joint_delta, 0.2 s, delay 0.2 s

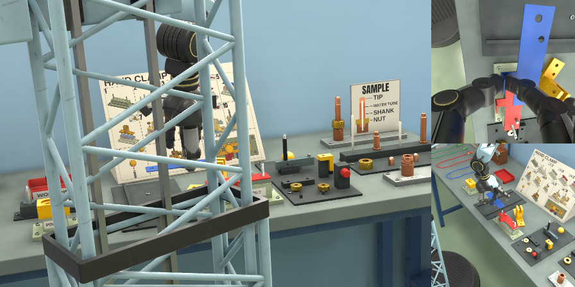R joints 73 66 11 139 5 -34 -48, 267 -297 133, 17 -8 -98, 89 -41 19, 0, tips 0 -10 174, 30 101 174, 0 8 177, -30 102 174. Torso joints 899. Camera -952 478 585, 79 -55 -28, -59 -81 -7

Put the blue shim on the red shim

R605455490445415613463500t500525486i500500500m500461474r500506496
